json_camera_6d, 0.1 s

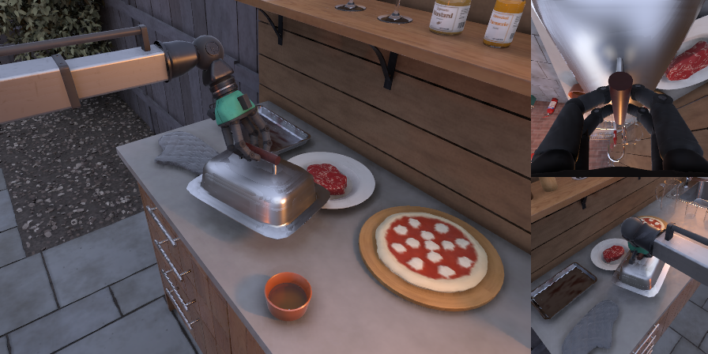R -24 -53 883, 42 88 24, 61 -46 64, 0, tips 19 -5 144, 18 4 143, -18 16 146, -18 -15 146. Camera 656, 0 -81 -59
{"arm": {"position": [-0.024, -0.053, 0.883], "rotation": [-0.671, 0.125, 0.731, 0.612, -0.464, 0.640], "gripper": 0.000, "thumb": [0.019, -0.005, 0.144], "index": [0.018, 0.004, 0.143], "middle": [-0.018, 0.016, 0.146], "ring": [-0.018, -0.015, 0.146]}}

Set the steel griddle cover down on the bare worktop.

{"arm": {"position": [-0.047, -0.045, 0.872], "rotation": [-0.587, 0.070, 0.807, 0.722, -0.406, 0.560], "gripper": 0.000, "thumb": [0.019, 0.013, 0.133], "index": [0.018, -0.021, 0.127], "middle": [-0.018, -0.023, 0.123], "ring": [-0.018, 0.020, 0.126]}}
